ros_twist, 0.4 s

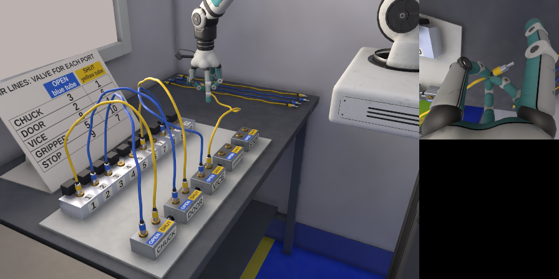R 671 -210 962, 1 -1 -100, -62 -79 0, 3, tips 0 -10 134, 92 -30 144, 5 7 134, -6 8 134, -94 -31 142. Base. Camera 54 900 1442, 42 -77 -47, -88 -47 -1

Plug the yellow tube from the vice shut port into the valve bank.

twist: {linear: {x: -0.044, y: 0.229, z: 0.057}, angular: {x: 0.03, y: 0.08, z: 1.08}}
gripper: {position: 0.000}
thumb: {thumb_x: 0.000, thumb_y: 0.004, thumb_z: -0.004}
index: {index_x: -0.003, index_y: 0.002, index_z: 0.001}
middle: {middle_x: -0.001, middle_y: -0.004, middle_z: -0.002}
ring: {ring_x: 0.002, ring_y: -0.004, ring_z: -0.004}
little: {little_x: 0.004, little_y: 0.002, little_z: 0.002}
cmd_vel: {linear: {x: 0.000, y: 0.000}, angular: {z: 0.000}}
